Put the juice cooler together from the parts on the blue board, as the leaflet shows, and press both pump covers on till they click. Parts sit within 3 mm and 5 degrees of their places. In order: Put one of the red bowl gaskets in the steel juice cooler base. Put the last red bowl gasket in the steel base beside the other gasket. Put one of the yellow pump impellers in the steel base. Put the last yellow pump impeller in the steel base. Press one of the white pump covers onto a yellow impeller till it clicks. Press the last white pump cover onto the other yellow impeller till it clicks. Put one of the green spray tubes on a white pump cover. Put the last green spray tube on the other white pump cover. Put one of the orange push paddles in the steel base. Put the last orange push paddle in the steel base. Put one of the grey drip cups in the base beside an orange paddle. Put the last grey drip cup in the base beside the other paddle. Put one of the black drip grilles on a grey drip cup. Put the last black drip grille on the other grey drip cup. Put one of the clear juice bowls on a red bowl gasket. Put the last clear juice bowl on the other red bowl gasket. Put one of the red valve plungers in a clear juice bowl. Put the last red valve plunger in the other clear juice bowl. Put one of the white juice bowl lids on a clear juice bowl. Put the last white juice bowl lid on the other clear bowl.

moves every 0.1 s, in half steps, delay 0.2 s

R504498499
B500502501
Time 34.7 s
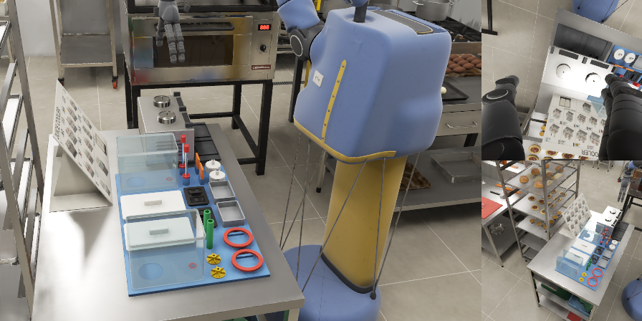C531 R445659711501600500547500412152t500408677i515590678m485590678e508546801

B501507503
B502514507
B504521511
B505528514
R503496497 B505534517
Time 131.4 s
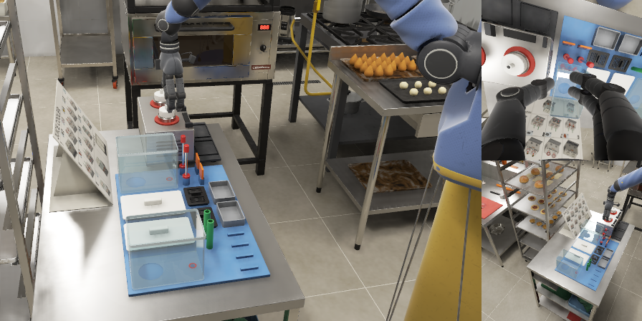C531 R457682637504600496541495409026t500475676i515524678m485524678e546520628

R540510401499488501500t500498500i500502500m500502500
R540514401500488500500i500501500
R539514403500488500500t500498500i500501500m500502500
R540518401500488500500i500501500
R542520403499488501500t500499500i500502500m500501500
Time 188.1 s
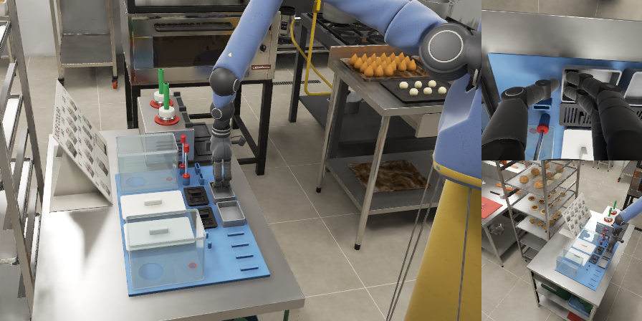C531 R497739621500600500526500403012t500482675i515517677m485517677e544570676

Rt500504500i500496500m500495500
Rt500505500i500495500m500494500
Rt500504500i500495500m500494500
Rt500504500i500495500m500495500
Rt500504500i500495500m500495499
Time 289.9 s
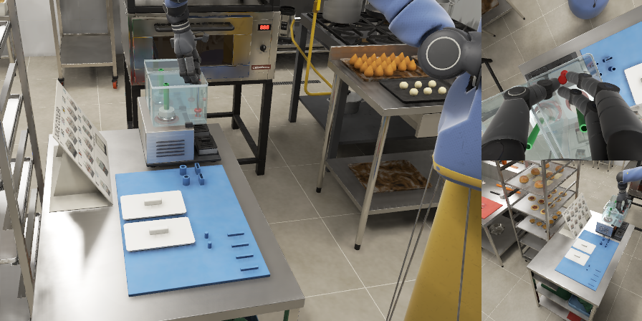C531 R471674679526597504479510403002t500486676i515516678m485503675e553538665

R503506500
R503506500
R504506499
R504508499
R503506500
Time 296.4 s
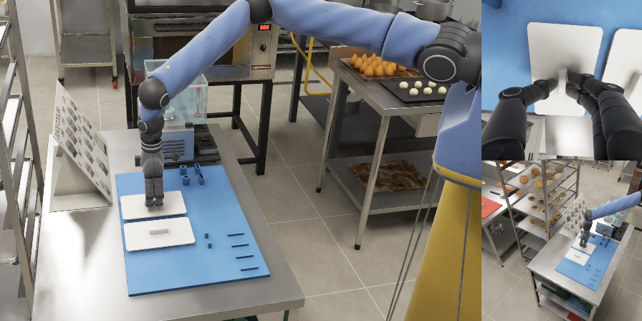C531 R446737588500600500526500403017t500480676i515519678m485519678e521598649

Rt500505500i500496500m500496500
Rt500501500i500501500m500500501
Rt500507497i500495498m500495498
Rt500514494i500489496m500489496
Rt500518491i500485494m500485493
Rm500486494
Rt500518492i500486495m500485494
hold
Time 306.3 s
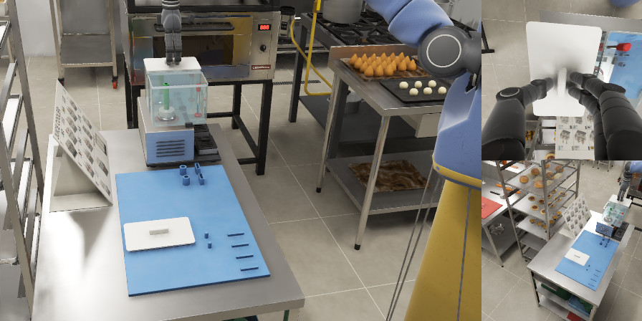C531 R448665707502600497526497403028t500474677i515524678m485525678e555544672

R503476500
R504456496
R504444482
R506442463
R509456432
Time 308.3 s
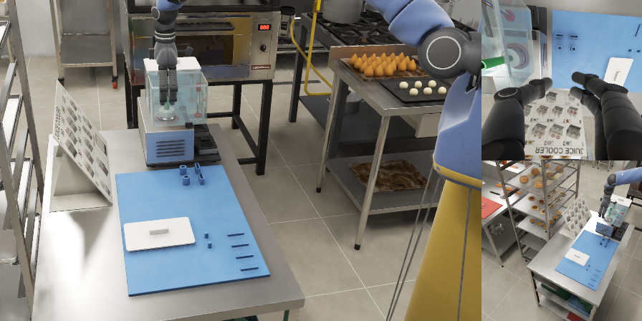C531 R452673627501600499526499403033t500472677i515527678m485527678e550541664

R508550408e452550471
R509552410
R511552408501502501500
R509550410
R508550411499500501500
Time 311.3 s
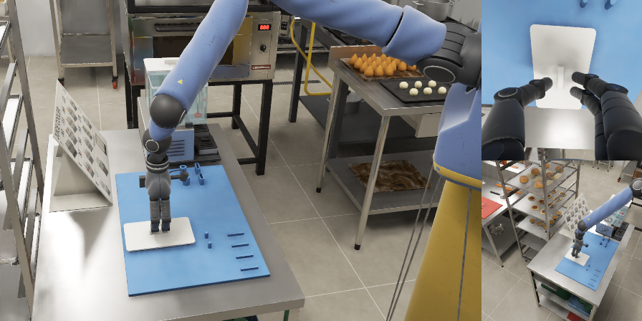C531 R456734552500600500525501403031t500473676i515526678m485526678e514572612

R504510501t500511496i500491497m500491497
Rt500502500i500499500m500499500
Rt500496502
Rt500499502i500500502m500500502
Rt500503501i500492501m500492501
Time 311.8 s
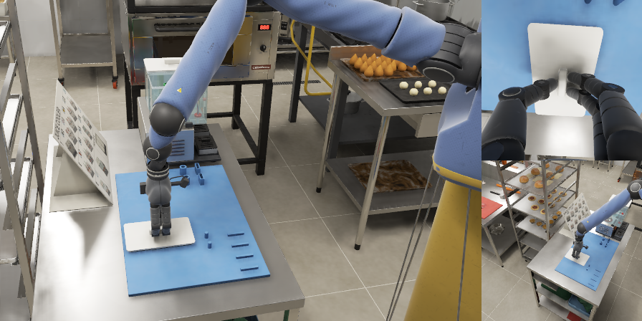C531 R456737553500600501525501403021t500478676i515522677m485521677e513574611

Ri500496500m500496500
Rt500505500i500495500m500495500
Rt500503499i500498499m500498499
Rt500510496i500492497m500492497
Rt500516493i500487495m500487495
Rt500518491i500485494m500485494
Rt500518492
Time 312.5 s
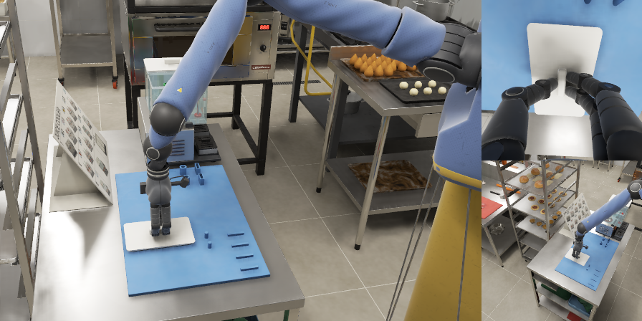C531 R456737553500600501525501403011t500482676i515516678m485516678e513574611

hold
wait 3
R503496503
hold
hold
R501494501
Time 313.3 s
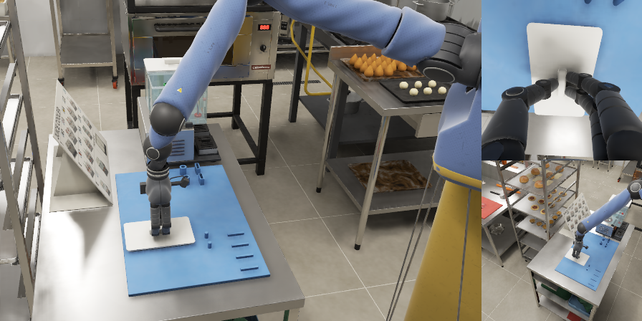C531 R456737553500600501525501403010t500483676i515516678m485516678e513574611

hold
R503492500
R504474501
R504454504
R503436517e508488531
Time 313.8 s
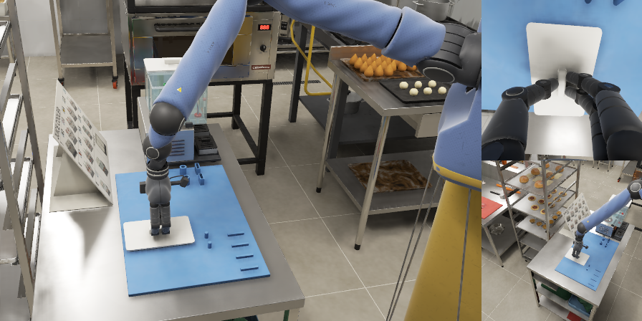C531 R455736553500600501525501403010t500483676i515516678m485516678e514573612

R500426531
R500428545e517466531
R498434555e521440507
R495436561e524430496
R495436569501500499500e525442511
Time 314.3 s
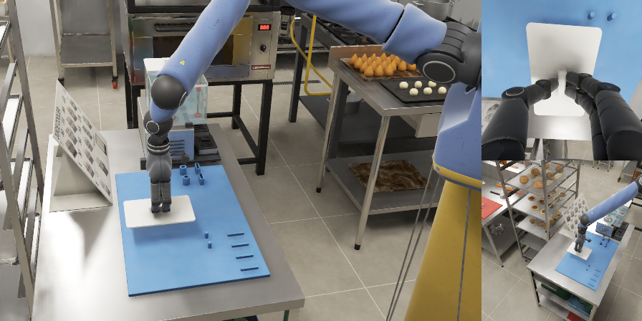C531 R455719562499600500525500403010t500483676i515516678m485516678e519562623

R494436576e525460531
R492436583e528466540
R492434589e529464536
R491432588e529464533
R491430585e528464526
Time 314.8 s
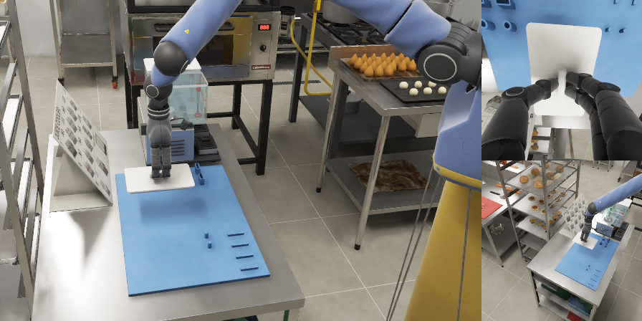C531 R453702583500600500525500403010t500483676i515516678m485516678e529547633

R490430583e528466520
R488428585500500500500e528466517
R488426585
R485426585
R485428585
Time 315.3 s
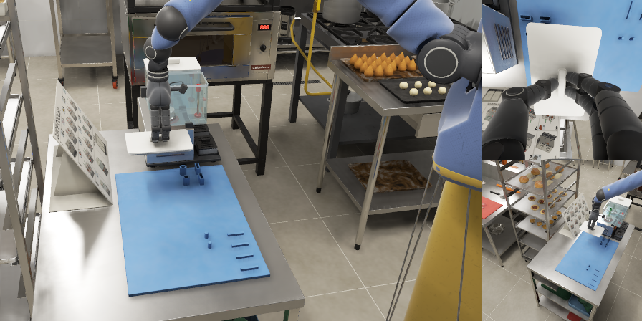C531 R449684606499600499526500403010t500483676i515516678m485516678e540534641

R488430585
R490430586
R492434586
R494438590
R495444595
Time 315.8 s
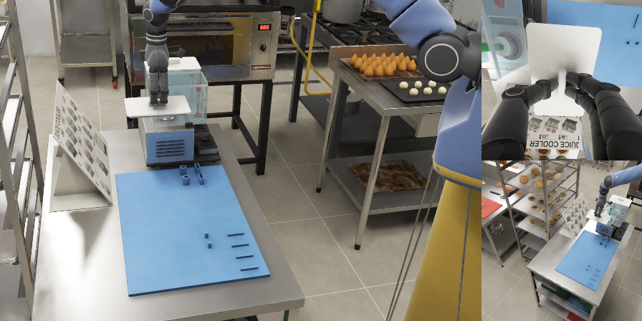C531 R446666629500600499525499403010t500483676i515516678m485516678e549526645

R498452598
R502458602e503500506
R509470606e500506511
R516480605500500500500e500512520
R526498592
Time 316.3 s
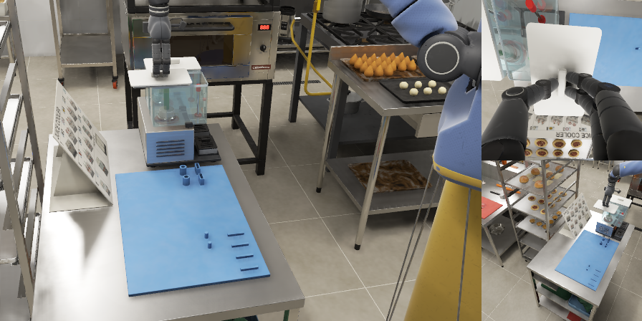C531 R445654657500600499525499403010t500483676i515516678m485516678e555522650

R532514575
R534526545
R528524520
R518514504
hold
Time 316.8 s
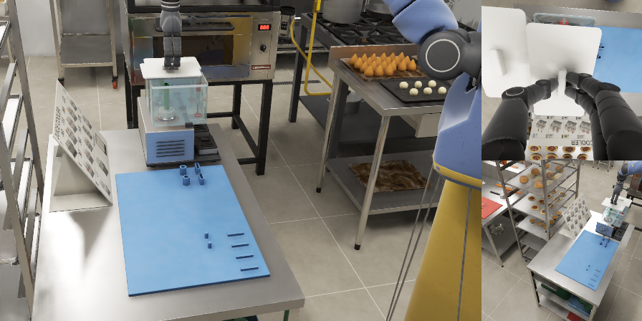C531 R452659673500600499526499403010t500483676i515516678m485516678e560523657

hold
hold
hold
R506498500
R510498501
R511498503
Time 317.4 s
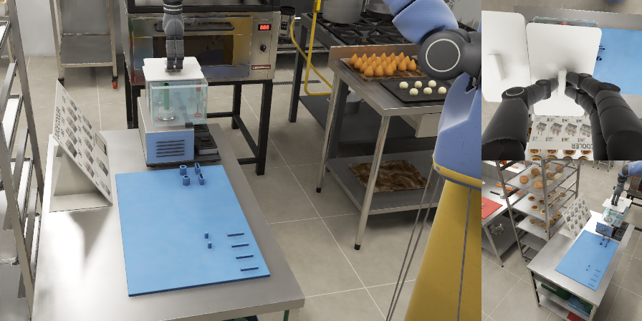C531 R453660673500600499525499403010t500483676i515516678m485516678e560523658

R511500503499500499500
R511500503
R510500501
R510500501
R511500500
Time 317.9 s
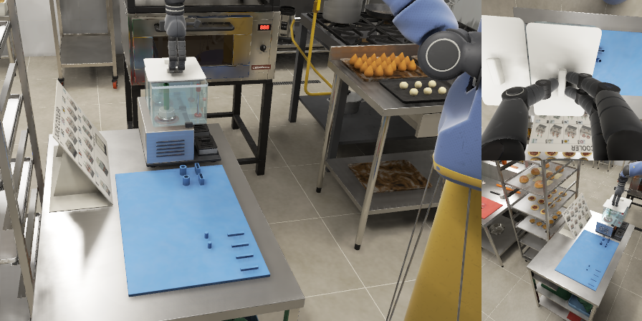C531 R455661674501600499525499403010t500483676i515516678m485516678e561523659

R511498503
R511498503
R507500501497500500500
R506502500
R504502501
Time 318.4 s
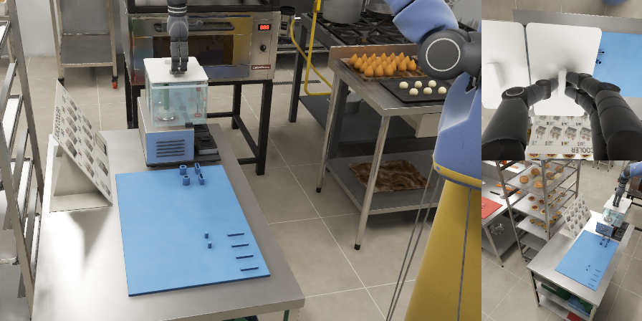C531 R457662674501600498525498403010t500483676i515516678m485516678e562523660

R503500500
R503500500
R503500500
R503502500
R503504500
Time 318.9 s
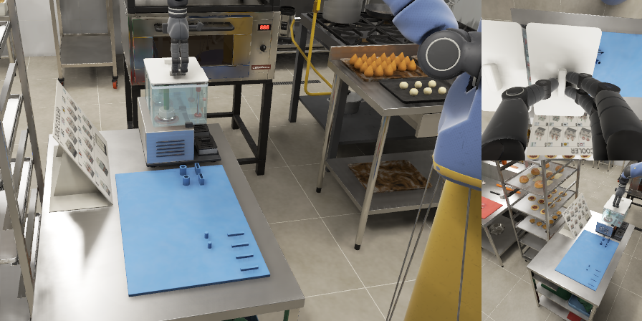C531 R457663674501600497525497403010t500483676i515516678m485516678e562523661

R503506500
R504506499
hold
R503496500
R503496500
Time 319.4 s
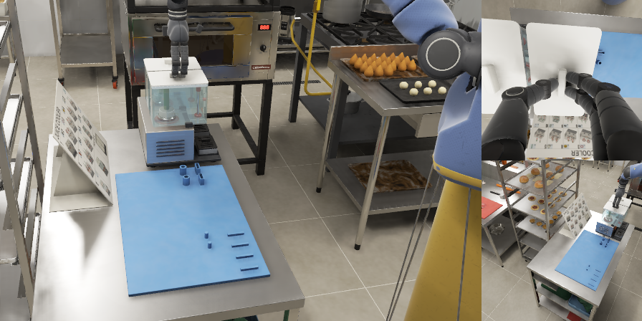C531 R457665674501600497525497403010t500483676i515516678m485516678e561524661

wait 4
Rt500516493
Rt500508497i500493498m500493498
Rt500499500i500501500m500501500
Rt500498500i500502500m500502500
Rt500498500i500503500m500503500
Rt500497500i500503500m500503500
Rt500493500i500507500m500507500
hold
hold
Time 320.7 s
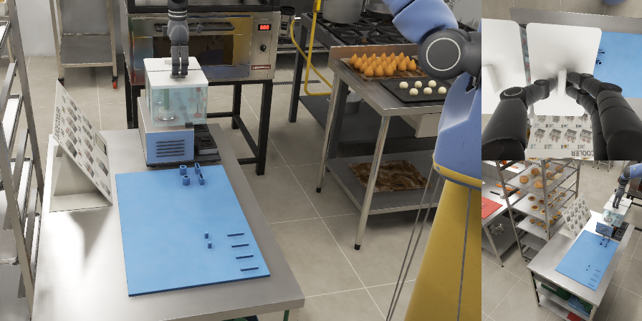C531 R457665674501600497525497403019t500479676i515520678m485520678e561524661

hold
hold
R503484500
R504464501t500498500i500501500m500501500
R514450503t500497500i500503500m500503500
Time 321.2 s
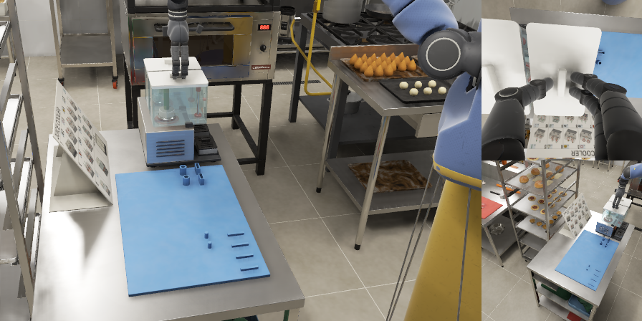C531 R457664674501600497525497403029t500474676i515525678m485525678e562524661

R530446507t500499500i500502500m500502500
R556450515t500491500i500509500m500509500
R582456523
R595462528500500500500t500492500i500508500m500508500
R597472528t500488500i500513500m500513500
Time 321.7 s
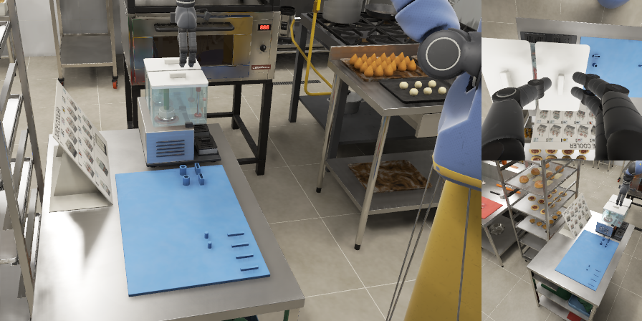C531 R468652677500600498525498403045t500465676i515533678m485533678e574514662

R580482522t500485500i500516500m500516500
R558488516
R532494507t500493500
hold
R503498497
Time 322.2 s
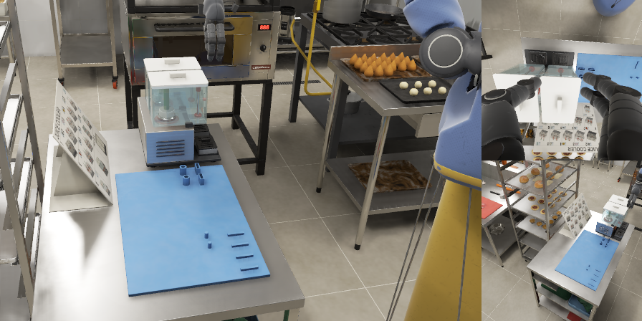C531 R486648682500600498526498403078t500449676i515549678m485550678e589507666

hold
hold
hold
hold
R503498497
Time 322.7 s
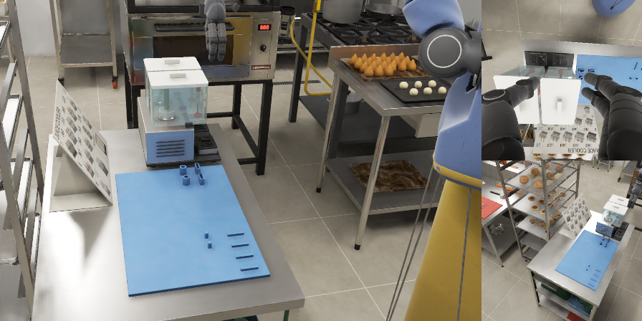C531 R486648682501600498525498403080t500448676i515550678m485550678e589506666

hold
hold
hold
R503496497
hold
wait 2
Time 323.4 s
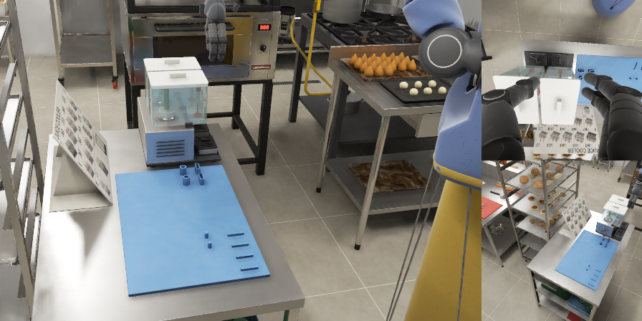C531 R486648682501600498525498403080t500448676i515550678m485550678e589506666

hold
hold
hold
hold
hold
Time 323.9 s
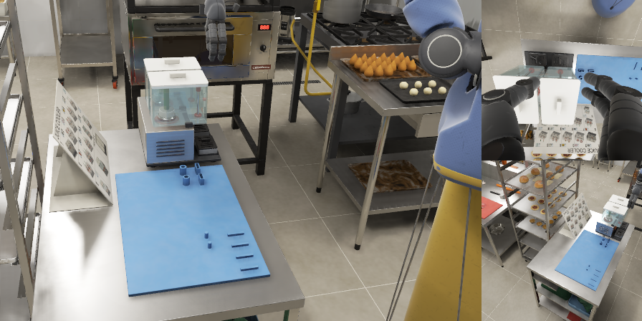C531 R486648682501600498525498403080t500448676i515550678m485550678e589506666

hold
hold
hold
hold
hold
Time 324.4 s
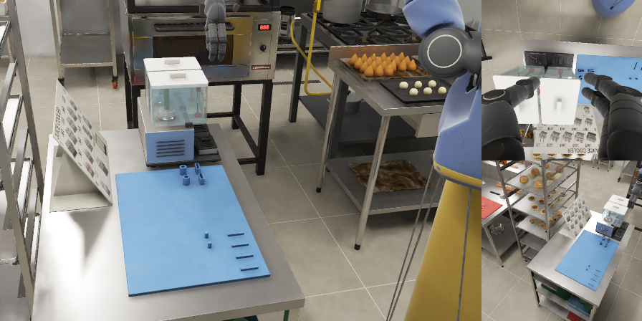C531 R486648682501600498525498403080t500448676i515550678m485550678e589506666

done
